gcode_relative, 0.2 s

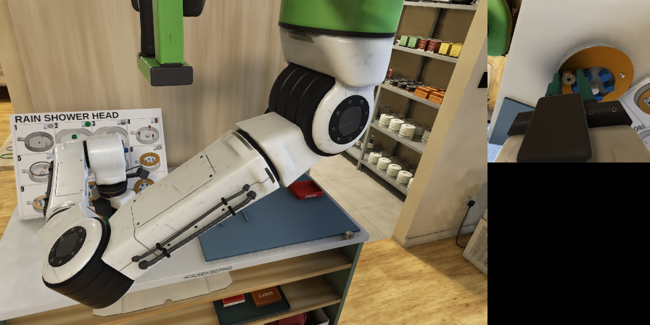R 683 267 911, 0 -1 -100, 77 64 0, 31. Base. Camera -5 287 1463, 78 -41 -47, -43 -90 7

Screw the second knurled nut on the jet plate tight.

G91 G1 X0.4 Y-0.1 Z0.2 A0.0 B0.0 C-0.1 S15.2
